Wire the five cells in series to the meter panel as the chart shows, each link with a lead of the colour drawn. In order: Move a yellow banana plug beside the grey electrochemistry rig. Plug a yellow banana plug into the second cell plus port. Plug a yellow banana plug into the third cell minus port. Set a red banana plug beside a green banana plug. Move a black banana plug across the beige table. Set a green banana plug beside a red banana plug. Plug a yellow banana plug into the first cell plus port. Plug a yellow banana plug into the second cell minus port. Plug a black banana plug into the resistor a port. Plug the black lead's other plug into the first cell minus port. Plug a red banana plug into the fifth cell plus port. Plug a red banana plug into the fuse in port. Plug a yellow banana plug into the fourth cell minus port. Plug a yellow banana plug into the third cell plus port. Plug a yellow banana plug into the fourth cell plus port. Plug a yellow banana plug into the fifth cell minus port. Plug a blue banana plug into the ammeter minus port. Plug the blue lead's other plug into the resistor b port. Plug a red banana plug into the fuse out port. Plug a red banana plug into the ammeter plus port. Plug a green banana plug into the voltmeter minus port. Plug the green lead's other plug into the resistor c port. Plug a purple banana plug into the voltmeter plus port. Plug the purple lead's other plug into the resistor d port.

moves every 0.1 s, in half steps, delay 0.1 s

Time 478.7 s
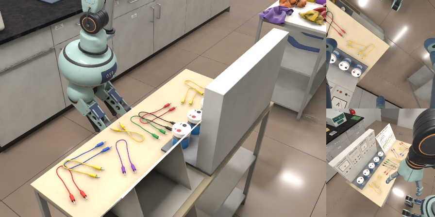C537 R499618642500600500548500588142t500418647i571541647m429541647e425591670

hold
R506504500501502498500
R515512500501506496500
R527522502502512492500
R539534502504518487500
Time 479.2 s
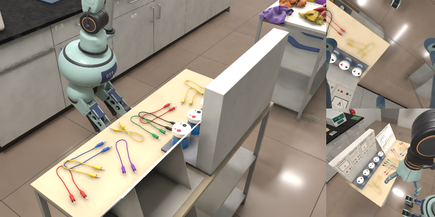C537 R503621642503600501552498586142t500418647i571541647m429541647e425591670

R546540501507522485500
R550542501507526483500
R552540501510528482500
R549538504510528482500
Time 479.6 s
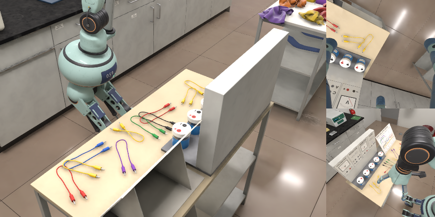C537 R514630642515599505566486574142t500418647i571541647m429541647e426591669

R545536503509526484500
R543536503509526484500
R539536502511528485500
R538536499510528486500
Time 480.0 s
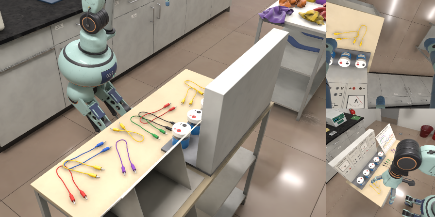C537 R524638643527596508577474558142t500418647i571541647m429541647e427591669

R536536498510528486500
R534536500512528487500
R530532499512528487500
R528528498512528487500
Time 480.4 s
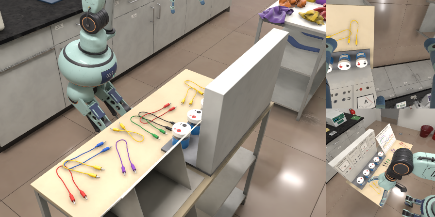C537 R531646643537592509584462538142t500418647i571541647m429541647e427591669

R526528497512528487500
R526530496512528487500
R526530496512528489500
R523526492512528489500
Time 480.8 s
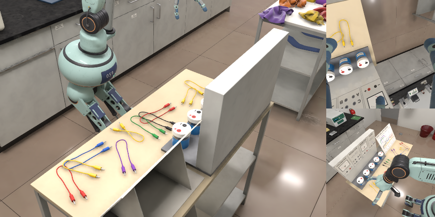C537 R538652642547588508586452516142t500418647i571541647m429541647e427591669

R519524491514526490500
R516524490512526489500
R511520491509520492500
R508512494506514495500
